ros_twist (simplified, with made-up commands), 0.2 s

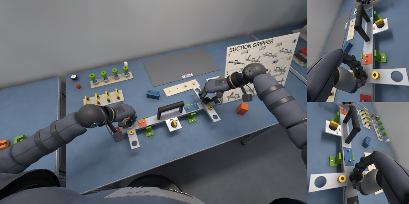R 536 -215 105, 0 0 -100, 13 99 0, 18, tips 12 30 124, 24 62 125, 7 65 125, -10 42 56, -22 42 51. L 377 143 105, 0 1 -100, -80 60 0, 18, tips 19 -30 124, 24 -64 126, 6 -61 125, -10 -43 56, -22 -42 51. Base. Head 6 57. Camera 120 7 689, 54 6 -84, 10 -99 0

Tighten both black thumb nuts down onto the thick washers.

right_twist: {linear: {x: 0.003, y: 0.003, z: 0.000}, angular: {x: 0.04, y: 0.01, z: -1.02}}
right_gripper: {position: 0.003}
right_thumb: {thumb_x: 0.005, thumb_y: 0.011, thumb_z: -0.005}
right_index: {index_x: -0.001, index_y: -0.005, index_z: 0.000}
right_middle: {middle_x: 0.000, middle_y: -0.010, middle_z: -0.005}
right_ring: {ring_x: 0.000, ring_y: 0.000, ring_z: 0.000}
right_little: {little_x: 0.000, little_y: 0.000, little_z: 0.000}
left_twist: {linear: {x: 0.001, y: 0.000, z: 0.001}, angular: {x: -0.01, y: -0.01, z: -1.04}}
left_gripper: {position: 0.002}
left_thumb: {thumb_x: -0.002, thumb_y: 0.009, thumb_z: 0.005}
left_index: {index_x: 0.000, index_y: -0.006, index_z: 0.001}
left_middle: {middle_x: -0.001, middle_y: -0.005, middle_z: 0.005}
left_ring: {ring_x: 0.000, ring_y: 0.000, ring_z: 0.000}
left_little: {little_x: 0.000, little_y: 0.000, little_z: 0.000}
cmd_vel: {linear: {x: 0.000, y: 0.000}, angular: {z: 0.00}}
head: {pan: 0.00, tilt: 0.00}
